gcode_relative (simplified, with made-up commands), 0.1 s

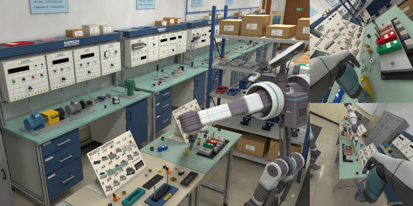R 597 -401 384, 0 0 -100, 17 99 0, 22, tips 24 29 133, 25 88 135, 9 54 92. L 520 345 77, 11 17 -98, -81 59 1, 67, tips 21 2 153, 21 -117 154, 9 -54 93. Base. Camera -1105 1653 1169, 81 -49 -34, -52 -86 0

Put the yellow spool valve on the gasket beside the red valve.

T1 G91 G1 X0.0 Y0.0 Z0.0 A0.0 B0.0 C0.0 S21.9
T2 G91 G1 X1.2 Y6.7 Z-4.0 A0.3 B0.0 C-0.5 S66.6
